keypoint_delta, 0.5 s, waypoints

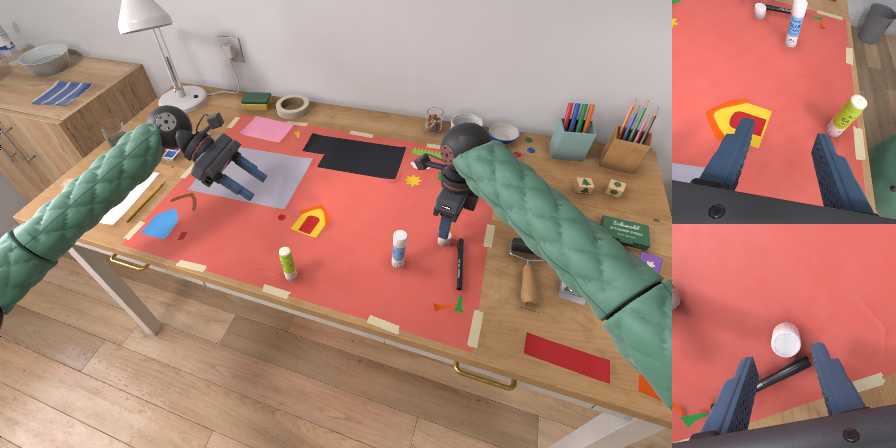R 204 643 554, 0 100 0, 51 0 86, 46. L -215 558 618, 77 57 -29, -36 0 -93, 50. Camera 1458, -5 75 66, 100 7 0

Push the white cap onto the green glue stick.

R501546502 L500500500
